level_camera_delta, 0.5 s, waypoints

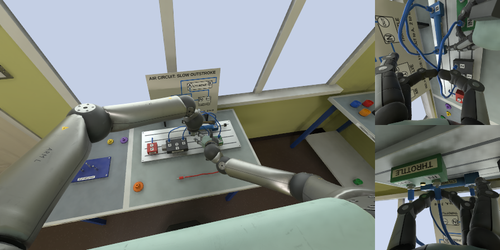R 129 762 505, 7 63 77, -100 -1 10, 6, tips 0 -12 143, 23 81 144, 0 12 145, -23 77 145. L 33 633 501, 4 83 56, -7 56 -83, 0, tips 0 11 129, 23 -82 143, 0 -7 131, -23 -82 143. Base. Camera 845, 0 79 62, 100 0 0

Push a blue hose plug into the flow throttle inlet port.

R500512498500500500494t500525486i500500500m500461473r500501499 L500503500500500500501t500497498i500500500m500506496r500500500 B500500500
